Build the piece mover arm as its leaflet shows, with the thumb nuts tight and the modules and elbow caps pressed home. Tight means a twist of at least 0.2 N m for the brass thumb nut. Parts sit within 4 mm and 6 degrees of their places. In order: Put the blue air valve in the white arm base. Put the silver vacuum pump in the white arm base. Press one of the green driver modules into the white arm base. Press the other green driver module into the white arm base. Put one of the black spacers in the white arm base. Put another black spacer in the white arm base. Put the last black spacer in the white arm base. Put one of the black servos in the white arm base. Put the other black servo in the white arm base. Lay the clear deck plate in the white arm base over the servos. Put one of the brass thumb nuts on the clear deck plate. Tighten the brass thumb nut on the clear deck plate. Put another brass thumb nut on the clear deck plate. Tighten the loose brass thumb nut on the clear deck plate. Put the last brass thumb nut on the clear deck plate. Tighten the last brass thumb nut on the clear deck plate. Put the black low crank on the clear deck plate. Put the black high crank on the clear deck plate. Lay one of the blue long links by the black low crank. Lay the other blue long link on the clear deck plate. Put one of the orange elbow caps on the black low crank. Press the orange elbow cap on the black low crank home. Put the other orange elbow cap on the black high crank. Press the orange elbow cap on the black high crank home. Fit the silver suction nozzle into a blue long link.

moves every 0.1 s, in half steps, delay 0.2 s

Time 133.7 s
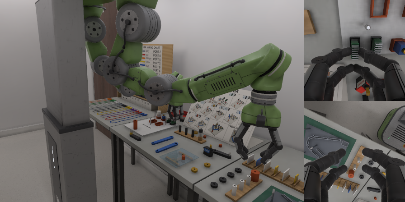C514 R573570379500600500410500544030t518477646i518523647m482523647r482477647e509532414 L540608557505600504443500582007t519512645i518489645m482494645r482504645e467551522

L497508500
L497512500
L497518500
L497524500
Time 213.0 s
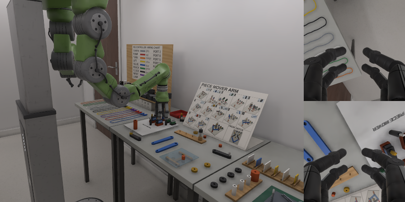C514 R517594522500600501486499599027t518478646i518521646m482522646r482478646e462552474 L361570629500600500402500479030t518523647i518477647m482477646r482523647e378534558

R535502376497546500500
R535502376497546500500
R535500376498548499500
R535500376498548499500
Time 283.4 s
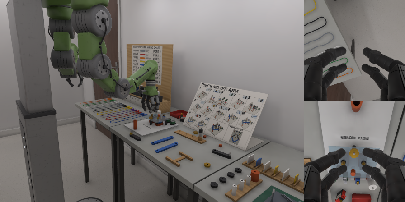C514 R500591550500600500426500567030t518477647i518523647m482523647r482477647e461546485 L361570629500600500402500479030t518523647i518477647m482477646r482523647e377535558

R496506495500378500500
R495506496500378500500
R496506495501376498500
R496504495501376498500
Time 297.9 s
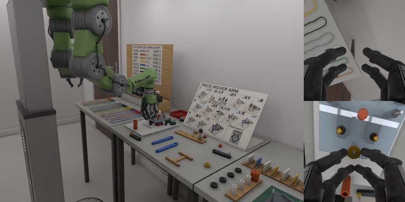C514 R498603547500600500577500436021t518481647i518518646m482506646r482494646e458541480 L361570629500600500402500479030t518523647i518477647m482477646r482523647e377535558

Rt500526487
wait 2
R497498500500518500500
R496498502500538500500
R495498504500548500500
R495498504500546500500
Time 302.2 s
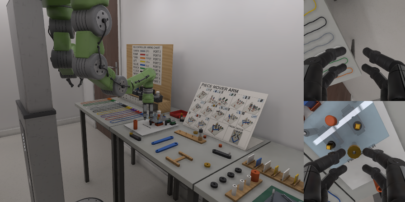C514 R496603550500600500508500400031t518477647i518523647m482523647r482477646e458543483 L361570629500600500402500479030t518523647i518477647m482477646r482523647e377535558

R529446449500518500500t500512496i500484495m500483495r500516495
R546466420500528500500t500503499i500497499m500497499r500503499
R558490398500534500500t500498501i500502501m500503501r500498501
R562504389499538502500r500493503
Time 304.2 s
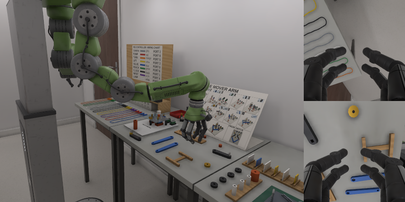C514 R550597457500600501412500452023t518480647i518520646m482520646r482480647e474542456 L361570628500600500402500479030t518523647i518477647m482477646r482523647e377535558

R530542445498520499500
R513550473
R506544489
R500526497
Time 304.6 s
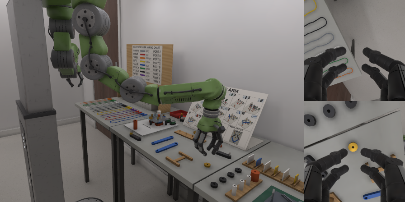C514 R560602441499600501404500471023t518480647i518520646m482520646r482480647e484540451 L361570628500600500402500479030t518523647i518477647m482477646r482523647e377535558

hold
hold
hold
hold
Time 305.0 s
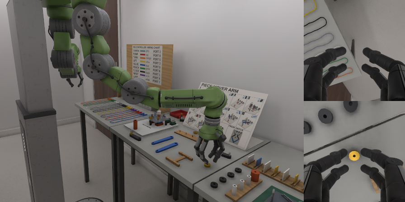C514 R561608439500600500404500472023t518480647i518520646m482520646r482480647e485541450 L361570628500600500402500479030t518523647i518477647m482477646r482523647e377535558

R497500500
hold
hold
hold
R499512502
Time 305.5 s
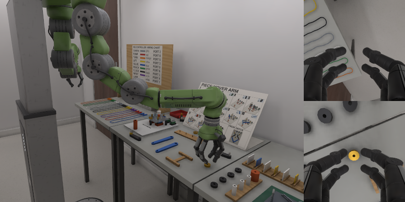C514 R561608440500600500404500472023t518480647i518520646m482520646r482480647e484542450 L361570628500600500402500479030t518523647i518477647m482477646r482523647e377535558

R499526504
R498534503
R499530502
R497518500
R498506499
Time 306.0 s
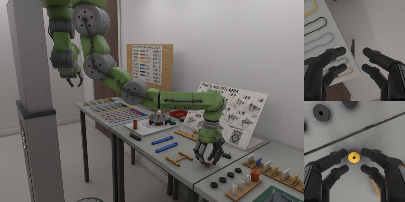C514 R561613440500600500404500472023t518480647i518520646m482520646r482480647e485542451 L361570628500600500402500479030t518523647i518477647m482477646r482523647e377535558

hold
Rt500503500i500498500m500498500r500503500
Rt500505500i500496500m500495500r500505500
Rt500505500
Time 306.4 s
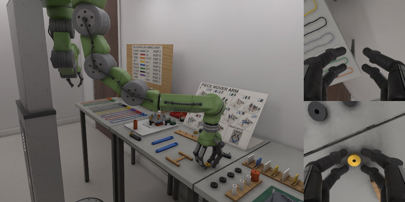C514 R560615440500600500404500472023t518480647i518520646m482520646r482480647e485543451 L361570628500600500402500479030t518523647i518477647m482477646r482523647e377535558

Rt500505500i500496500m500495500r500505500
Rt500505500i500496500m500495500r500505500
Rt500505500i500496500m500495500r500505500
Rt500505500i500495500m500495500r500505500
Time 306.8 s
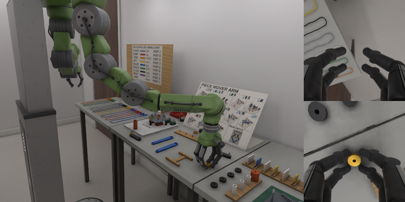C514 R561615440500600500404500472013t518487647i518515646m482515646r482486647e485543451 L361570628500600500402500479030t518523647i518477647m482477646r482523647e377535558

Rt500505500i500495500m500495500r500505500
Rt500505500i500495500m500495500r500505500
Rt500504500i500495500m500495500r500505500
Ri500495500m500495500r500504500
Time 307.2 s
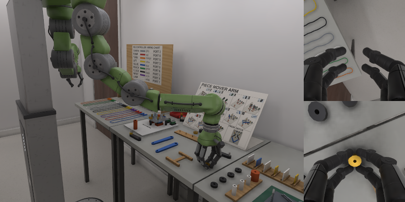C514 R561615440500600500404500472002t518493647i518510647m482509647r482491647e485543451 L361570628500600500402500479030t518523647i518477647m482477646r482523647e377535558

Rt500503499i500497499m500497499r500503499
Rt500507497i500492496m500491496r500509496
Rt500510495i500487493m500486493r500514493
Rt500511495i500486493m500485493r500515493
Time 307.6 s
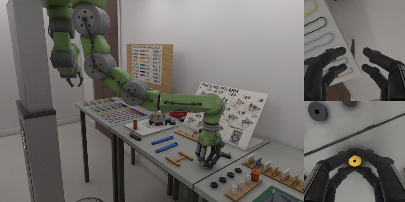C514 R560615440500600500404500472000t518494647i518508647m482507647r482493647e485543451 L361570628500600500402500479030t518523647i518477647m482477646r482523647e377535558

hold
hold
R497480500
R497458508500498500500t500507497i500490496m500490495r500511495
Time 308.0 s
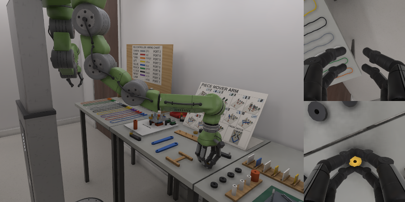C514 R560615440500600500404500472000t518498646i518504645m482503646r482497646e485543451 L361570628500600500402500479030t518523647i518477647m482477646r482523647e377535558

R488442529500488500500t500506497r500510495
R476438557500474500500i500491497m500491496
R463452588500460500500t500505497i500492497m500492496r500508496
R456470610500450500500t499506497i500491496m500491496r500509496
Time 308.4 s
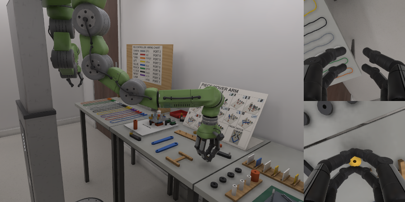C514 R559607444500600500406501467000t519498646i518505646m482503646r482497646e483542452 L361570628500600500402500479030t518523647i518477647m482477646r482523647e377535558

R450482621500444503500
R451484624500442503500t499507497i500490495m500490495r500510495
R452486622502444501500t500506497i500492496m500491496r500509496
R452486619502444501500m500492496
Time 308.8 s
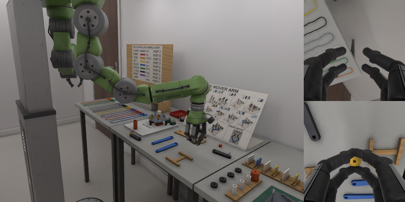C514 R550601466501600499423500436000t519498646i518504646m482503646r482497646e474543458 L361570629500600500402500479030t518523647i518477647m482477646r482523647e377535558

R450484621502444501500m500491496
R450482621502444501500i500491496r500510495
R450484621502444501500m500490495
R450484621502444501500
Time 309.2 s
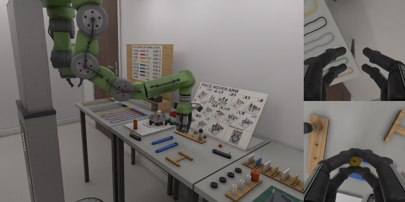C514 R540598491501600499454500411000t519498646i518505646m482504646r482497646e468543465 L361570628500600500402500479030t518523647i518477647m482477646r482523647e378535558

R452484622502444501500
R452484622502444501500i500490495
R452484622502444501500t499507496m500490495r500511494
R452484619502444501500
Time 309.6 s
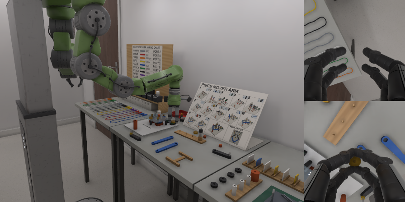C514 R530595516501600499491499400000t519497646i518504646m482503645r482497646e467541472 L361570629500600500402500479030t518523647i518477647m482477646r482523647e377535558

R452484619503444500500t499508496i500489495m500488495r500513494
R452482619503444500500
R450482621502444501500m500488494r500512494
R452482619502444501500t500507497i500491496m500490495r500510495
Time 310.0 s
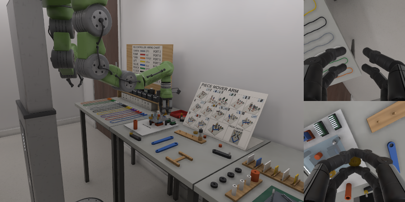C514 R521592541501600499531499405000t519497646i518504645m482504646r482497646e468537483 L361570629500600500402500479030t518523647i518477647m482477646r482523647e377535558

R455488612502448501500t500506497i500492496m500491495
R460496598504454501500t500507497i500491496m500490495
R471516571504466501500
R482534544503480500500m500489495r500511495
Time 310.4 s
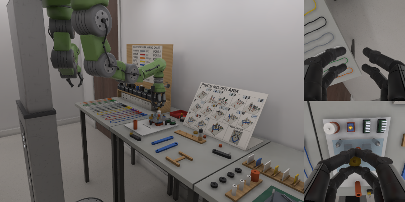C514 R511589565500600498564499423000t519497646i518504646m482504646r482497646e470531498 L361570629500600500402500479030t518523647i518477647m482477646r482523647e377535558

R494542518503490500500t499506497i500492496m500491496r500509496
R498540506t499505498i500493497m500493497r500508497
R500526497t499504498
Rr500508496
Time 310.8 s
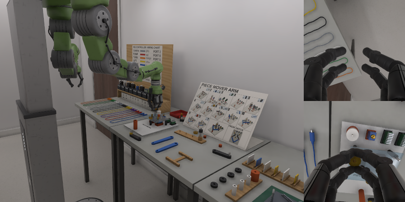C514 R508596574500600499574499433000t519498646i518505646m482503646r482496646e470529506 L361570629500600500402500479030t518523647i518477647m482477646r482523647e377535558

Rt500503498i500495498m500495498r500506497
Rt500504498m500494497r500507496
Rt500505497i500493497m500492496r500508496
Ri500492496m500491496r500509496
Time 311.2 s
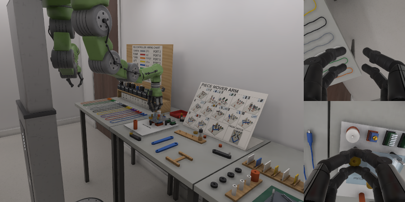C514 R508598574500600500574500433000t519497646i518504646m482504646r482497646e470530506 L361570629500600500402500479030t518523647i518477647m482477646r482523647e377535558

Rt499506497i500490495m500490495r500510495
R501498496t499508496i500489494m500488494r500512494
Ri500489495
hold
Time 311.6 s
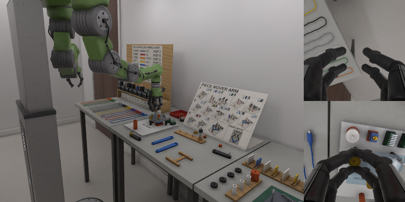C514 R508598574500600500574500432000t519497646i518504645m482503646r482497646e470530506 L361570629500600500402500479030t518523647i518477647m482477646r482523647e377535558

Ri500489495r500513493
Rm500489495r500513494
R501500496503500502500
R501500496507500508500
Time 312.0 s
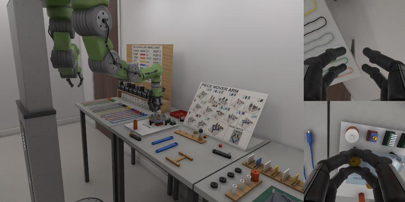C514 R508598573500600500574500432000t519497646i518504646m482503646r482496646e470530505 L361570629500600500402500479030t518523647i518477647m482477646r482523647e377535558

R504502495509500512500t500507497i500490495m500489495r500511494
R504502495510500513500t500505498i500493497m500492496r500509496
R504500495509500512500t500504499i500494498m500493497r500507497
Ri500495498m500494497
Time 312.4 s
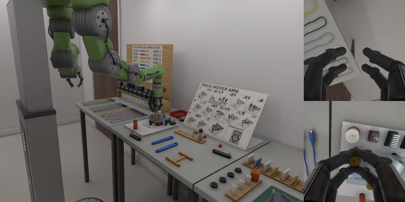C514 R508599573495600505574507433000t519497646i518504646m482503646r482497646e471531504 L361570629500600500402500479030t518523647i518477647m482477646r482523647e377535558

Rt499503498i500496498m500495498r500506497
Rt499502499i500498499m500497499r500504498
Rt499502499i500496499m500496499r500505498
R498498496t500504498i500494497m500493497r500507497
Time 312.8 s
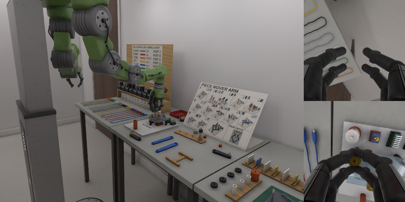C514 R508599573491599507573512433000t519498646i518504646m482503646r482497646e473531503 L361570629500600500402500479030t518523647i518477647m482477646r482523647e377535558

R498500496t500503499i500496498m500495498r500505498
Rt500502499i500497499m500496498r500504498
R498498499t499503498i500495498m500495497r500506497
Rt499502499i500496499m500496498r500505498
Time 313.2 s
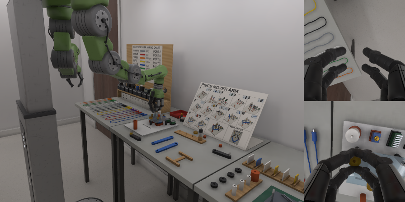C514 R508599573491599507573512433000t519497646i518504646m482503646r482497647e473531503 L361570629500600500402500479030t518523647i518477647m482477646r482523647e377535558

Rt499503498i500495497m500494497r500507497
Rt500505498i500493497m500492497r500509496
R500500497t500504498i500494497m500493497r500507496
R500502497t500505498i500493497m500491496r500509496
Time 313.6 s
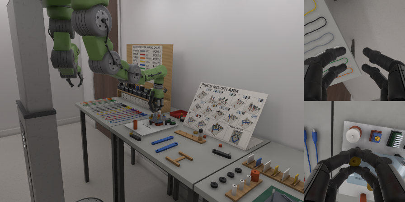C514 R508599573491599507573512433000t519497646i518504646m482503646r482497647e473531503 L361570629500600500402500479030t518523647i518477647m482477646r482523647e377535558

R500504497t499504498i500494497m500493496r500507496
R500506497t499505498i500493497m500492496r500508496
R501510496t499504498i500495498m500494497r500507497
R499512494t500506497i500493497m500492497r500510496
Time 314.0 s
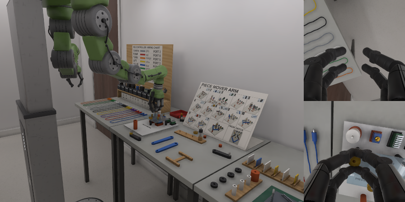C514 R508600573491599508573512433000t519497646i518504646m482503646r482496646e473531503 L361570629500600500402500479030t518523647i518477647m482477646r482523647e377535558

R498512496
Rt500505498m500492497r500509496
Rt499504498i500494497m500494497r500507496
Ri500493497
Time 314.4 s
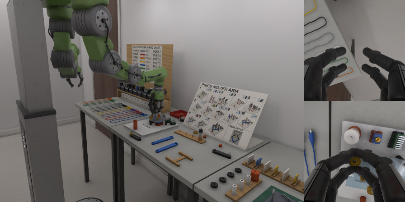C514 R508602573491599507573512433000t519497646i518505646m482503646r482497647e473532503 L361570629500600500402500479030t518523647i518477647m482477646r482523647e377535558

Rt499503498i500495498m500494497r500506497
Rt500501499i500496498m500496498r500504498
R500498497t500495500i500502499m500502499r500497499
Rt500489501i500509500m500510500r500490500
Rt499487501i500511501m500512501r500487501
Rt499490501i500512502m500513502r500487502
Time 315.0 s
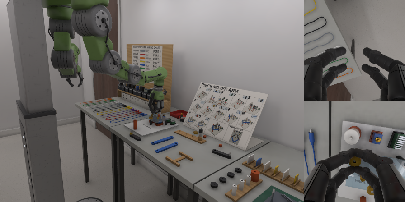C514 R508602573491599507573512433000t519496645i518505645m482504645r482496645e473532503 L361570629500600500402500479030t518523647i518477647m482477646r482523647e377535558

Ri500507501r500493501
Rt500499500i500502500m500503500r500498500
hold
Ri500499500m500499500
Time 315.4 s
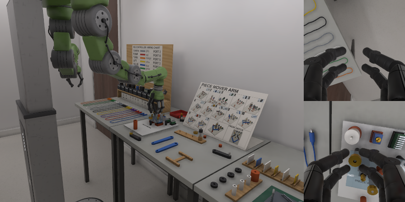C514 R508602573491599507573512433017t518484647i518517647m482517647r482483647e473532503 L360570629500600500402500479030t518523647i518477647m482477646r482523647e377535558

Rm500499500
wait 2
R500484497
R500470497500500497500t500502500i500497500m500497500r500503500
R498472499491500488500t500505500i500495500m500495500r500505500
R497486500486500482500i500495500m500495500r500505500
R497496500488500486500t500505500i500495500m500495500r500505500
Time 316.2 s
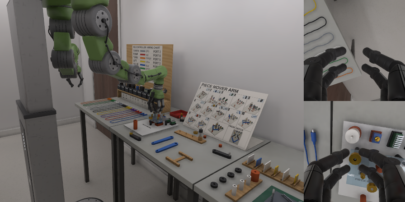C514 R508599573491599507573511433015t518484646i518516647m482516647r482484647e472532503 L361570629500600500402500479030t518523647i518477647m482477646r482523647e377535558

Rt500505500i500495500m500495500r500505500
Rt500505500i500495500m500495500r500505500
Rt500505500i500495500m500494500r500505500
Rt500501500i500497499m500497499r500503499
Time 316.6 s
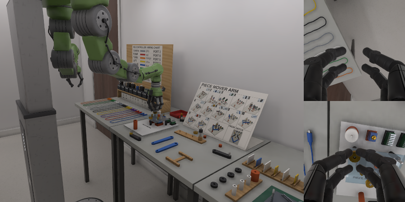C514 R508598573500600500574500432003t518491646i518510647m482510647r482490647e470530505 L360570629500600500402500479030t518523647i518477647m482477646r482523647e377535558

Rt500507497i500489495m500489495r500511495
Rt500508496i500487494m500488494r500512494
Ri500489495m500489495r500511495
Rt500504499i500495498m500495498r500505498
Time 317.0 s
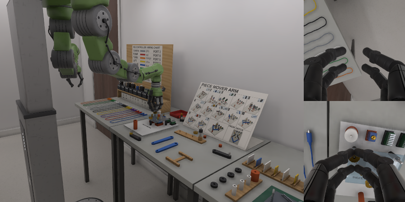C514 R508598573500600500574500432000t518494646i518506646m482506646r482494646e470530505 L361570629500600500402500479030t518523647i518477647m482477646r482523647e377535558

Rt500503499
Rm500496498r500504498
Ri500495498
R500504497
R500512497500496500500t500503498
R500510497500470500500
R500502497500440500500i500496498
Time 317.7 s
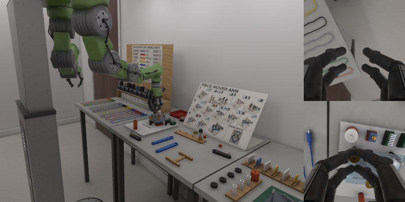C514 R508599573500600500574500433000t518494647i518506647m482506646r482493646e471530505 L361570629500600500402500479030t518523647i518477647m482477646r482523647e377535558

R500498497500424500500
R500500497500428500500m500496498
R500506497500454500500
R500512497500488500500r500504498
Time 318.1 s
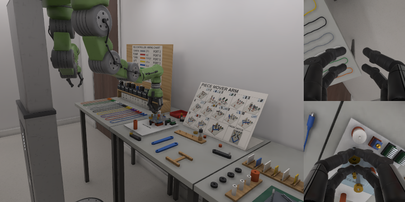C514 R508599573500600500595500468000t518494646i518506646m482506646r482493646e471529506 L361570629500600500402500479030t518523647i518477647m482477646r482523647e377535558

R500510497500546500500t500502498
R500504497501596498500t500505497i500492496m500492496r500508496
R500500497501622498500t500512494i500483491m500483491r500516492
R500500497503626500500t500517491i500477486m500476486r500523487
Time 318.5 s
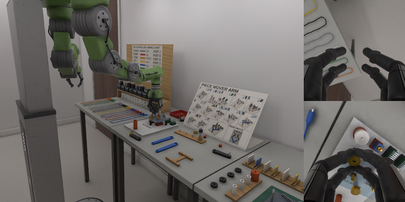C514 R508601573500600499592500460000t518493646i518506646m482507646r482494646e471529506 L361570629500600500402500479030t518523647i518477647m482477646r482523647e377535558

R500500497502626501500t500517492m500476487
R500498497500626500500i500477487
R501498498500626500500t500517492m500476487r500523488
R500500497500626500500
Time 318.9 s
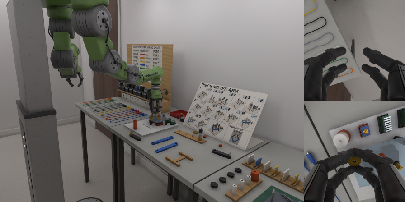C514 R508602573500600500527500404000t518495646i518505645m482506646r482495645e471532505 L361570629500600500402500479030t518523647i518477647m482477646r482523647e377535558

R500500497500626500500
R500500497500626500500
R500500497500628500500
R500500497500628500500
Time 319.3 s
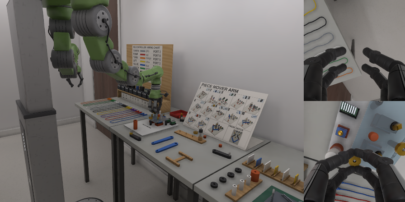C514 R508602573500600500442500419000t518495646i518505646m482506646r482496645e471534506 L360570629500600500402500479030t518523647i518477647m482477646r482523647e377535558

R500500497500626500500
R500500497500626500500
R500500497500626500500
R500500497500628500500
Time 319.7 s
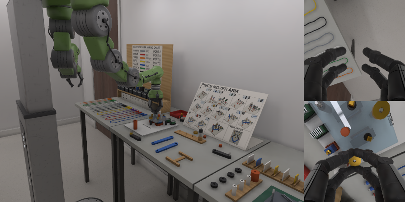C514 R508602573500600500400500495000t518495646i518505646m482506646r482496646e471536505 L361570629500600500402500479030t518523647i518477647m482477646r482523647e377535558

R500500497500628500500
R500500497500626500500
R500498497500624500500
R500500497501626498500
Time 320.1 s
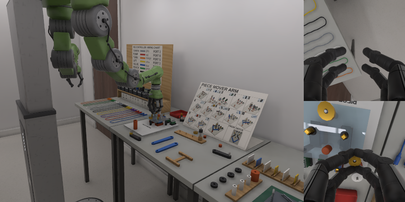C514 R508602573500600500434500575000t518495646i518505646m482506646r482496646e471537505 L361570629500600500402500479030t518523647i518477647m482477646r482523647e377535558

R501500498501628498500
R501498498500620500500
R501498498502578501500
hold
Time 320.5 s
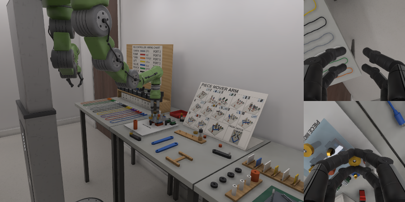C514 R508602573500600500518500598000t518495646i518505646m482506646r482496646e470538505 L360570629500600500402500479030t518523647i518477647m482477646r482523647e377535558

Rt500514493i500480490m500479489r500519490
R500500497500500500500t500516492i500478488m500477488r500522488
Rt500516491i500476487m500476486r500523487
hold
R500498497
R500492497t500515492i500479488m500478488r500521488
